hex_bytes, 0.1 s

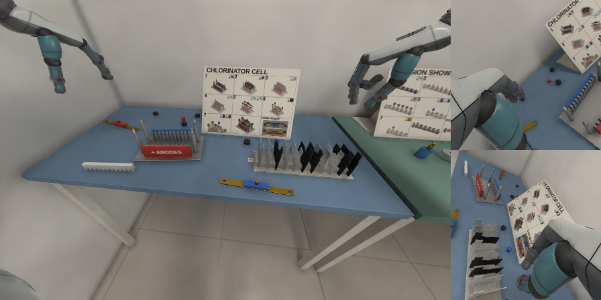R 385 165 411, 0 100 0, -75 1 66, 4, tips 21 41 154, 24 75 155, 8 55 93. L -433 138 494, 0 100 0, -37 0 -93, 119, tips 21 13 152, 30 -130 154, 6 -130 154. Camera 418, 0 65 76, 100 0 0

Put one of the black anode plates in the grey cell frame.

7FE7D2830802800790F86800800800800800800800800800800800800800800800000800800800800800800800800800
